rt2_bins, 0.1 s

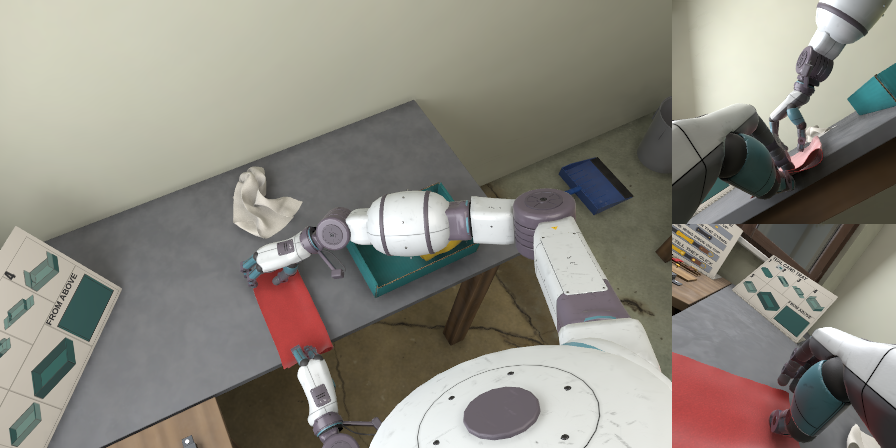R 731 31 771, 15 34 -93, 34 86 37, 37, tips 21 29 153, 30 87 155, 6 87 154. L 514 37 754, 76 -8 -64, -64 6 -77, 0, tips 21 -46 155, 30 -65 155, 5 -65 156. Base. Camera 112 144 2007, 46 -24 -85, -51 -86 -4

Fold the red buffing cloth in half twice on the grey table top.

0 128 128 128 128 128 128 170 128 128 128 128 128 128 128 128 128 128 128 130 128 131 129 255 128 128 128 128 128 128 128 128 128 128 128 128
